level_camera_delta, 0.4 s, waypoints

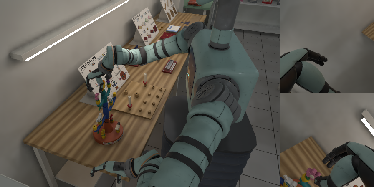R -198 573 796, 0 100 -1, -97 0 25, 31, tips 12 18 105, 18 62 106, 3 61 106. L -120 719 459, -42 91 5, 90 42 -10, 81, tips 13 10 103, 18 -89 104, 3 -90 105. Base. Camera 925, 0 60 80, 100 0 0

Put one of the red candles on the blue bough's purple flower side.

R493450566500502500500t500500500i500499500m500500500 L500500500500500500500 B500500500
